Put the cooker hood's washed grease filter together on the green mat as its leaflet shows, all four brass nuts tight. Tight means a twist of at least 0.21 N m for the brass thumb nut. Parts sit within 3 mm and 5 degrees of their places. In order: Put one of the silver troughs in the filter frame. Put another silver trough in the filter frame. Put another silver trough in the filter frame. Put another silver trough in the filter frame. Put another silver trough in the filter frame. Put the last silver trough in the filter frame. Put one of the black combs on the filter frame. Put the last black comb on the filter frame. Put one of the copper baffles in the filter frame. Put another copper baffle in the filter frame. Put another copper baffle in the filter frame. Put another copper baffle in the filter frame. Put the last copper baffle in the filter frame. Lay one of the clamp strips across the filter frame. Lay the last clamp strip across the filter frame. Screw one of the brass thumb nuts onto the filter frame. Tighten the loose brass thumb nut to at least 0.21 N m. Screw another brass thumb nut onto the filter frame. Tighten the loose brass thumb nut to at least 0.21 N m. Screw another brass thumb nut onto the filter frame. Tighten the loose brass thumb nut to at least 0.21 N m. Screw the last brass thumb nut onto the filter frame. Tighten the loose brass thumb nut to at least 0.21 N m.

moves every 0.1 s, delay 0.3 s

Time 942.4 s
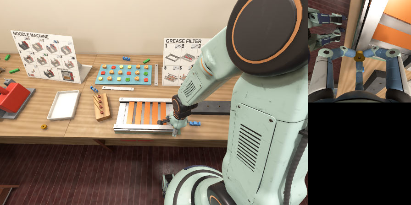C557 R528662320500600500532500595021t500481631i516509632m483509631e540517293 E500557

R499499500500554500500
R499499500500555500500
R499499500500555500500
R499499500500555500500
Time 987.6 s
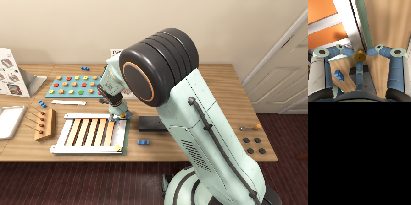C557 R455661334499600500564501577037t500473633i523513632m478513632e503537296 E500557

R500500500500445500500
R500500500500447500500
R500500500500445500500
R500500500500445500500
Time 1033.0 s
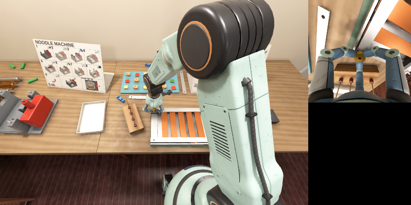C557 R499661347500600500483500401020t500483632i515509632m483510633e526528303 E500557

R498501501500554500500
R498500501500555500500
R498500502500556500500
R499500502500554500500
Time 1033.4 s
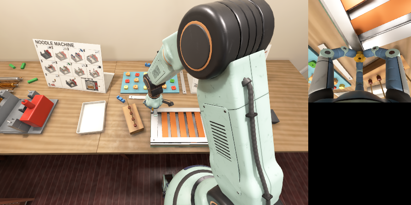C557 R499661346500600500422500437020t500483632i515509632m483510633e526528303 E500557

R499500502500554500500
R499500502500556500500
R499500503500556500500
R500500503500555500500
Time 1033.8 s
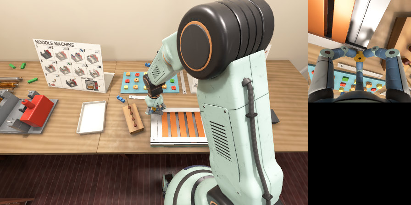C557 R499661346500600500403500523020t500483632i515509632m483509632e526528303 E500557

R500500503500555500500
R500500502500555500500t500508496i486498493
R501500502501555501500
R501500502501556501500
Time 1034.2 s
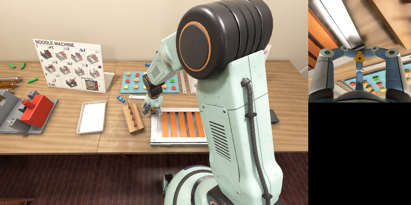C557 R499661346500600500451500587021t500482632i515509632m483509632e526528303 E500557

R501500502500555500500
R501500501500554500500
R502500501500554500500
R502500501500556500500
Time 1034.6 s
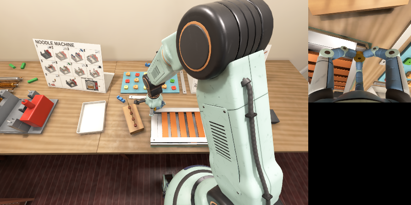C557 R499661346500600501531499595021t500482632i515509632m483509633e526528303 E500557

R501500500500556500500m515493490
R501500500501555500500
R501500500501555500500
R501500499500554500500
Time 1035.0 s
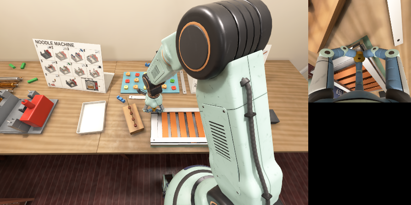C557 R499661347500600500590500543021t500482632i514510632m482509633e526528303 E500557

R501500499500555500500
R500500499500550500500
R500500499500532500500
hold
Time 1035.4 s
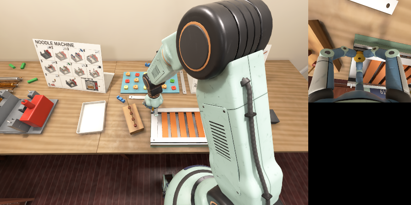C557 R499661347500600500593500463021t500483632i514510632m482509633e526528303 E500557

hold
hold
R500500499500496500500t500504498i493499496m508496495
R499500499500489500500t500499500i499500500m501500500
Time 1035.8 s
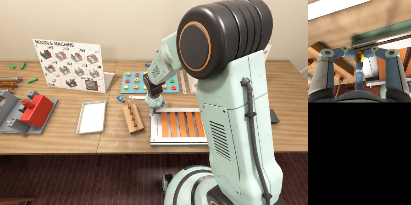C557 R499661347500600500572500430021t500483632i515510632m483510633e526528303 E500557

R499500499500471500500t500498500i502501500m499501500
R500500499500454500500t500496500i503502500m497502500
R500500499500447500500t500493500i507504500m494504500
R500500500500445500500t500492500i507503499
